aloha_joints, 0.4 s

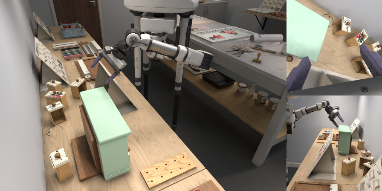R joints -54 95 64 120 70 66 -59, 667 -179 305, 21 -66 -72, -26 -75 61, 90. Torso joints 659. Base. Camera 1406 208 718, -81 -20 -55, -24 97 0
[-0.946, 1.652, 1.116, 2.096, 1.229, 1.152, -1.035, 0.82, 0.659, 0.000, 0.000, 0.000]

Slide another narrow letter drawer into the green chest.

[-0.749, 1.847, 1.204, 1.961, 1.203, 1.212, -1.376, 0.82, 0.659, 0.000, 0.000, 0.000]
